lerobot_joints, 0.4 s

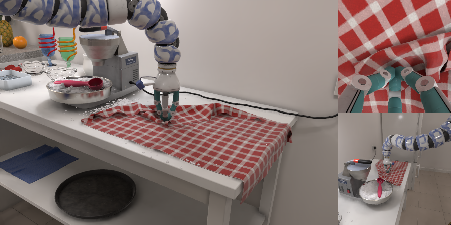R joints 50 5 -28 18 -53 -32 -66, 665 -356 20, 0 0 -100, 86 51 0, 0, tips 0 -7 149, 5 3 149, -6 4 149. Torso joints 825. Camera -137 -893 406, 78 51 -36, 56 -83 3
{"j1.pos": 49.8, "j2.pos": 4.9, "j3.pos": -27.7, "j4.pos": 18.2, "j5.pos": -53.1, "j6.pos": -31.5, "j7.pos": -66.2, "grip.pos": 0, "thumb_x.pos": 0.0, "thumb_y.pos": -6.9, "thumb_z.pos": 149.0, "index_x.pos": 5.5, "index_y.pos": 3.4, "index_z.pos": 149.5, "middle_x.pos": -6.5, "middle_y.pos": 3.9, "middle_z.pos": 149.3, "t1.pos": 824.9}

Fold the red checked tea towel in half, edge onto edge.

{"j1.pos": 49.9, "j2.pos": 4.9, "j3.pos": -27.7, "j4.pos": 18.2, "j5.pos": -53.0, "j6.pos": -31.5, "j7.pos": -66.1, "grip.pos": 41, "thumb_x.pos": 0.0, "thumb_y.pos": 28.7, "thumb_z.pos": 120.0, "index_x.pos": -37.2, "index_y.pos": -21.7, "index_z.pos": 102.1, "middle_x.pos": 35.2, "middle_y.pos": -20.6, "middle_z.pos": 103.5, "t1.pos": 824.8}
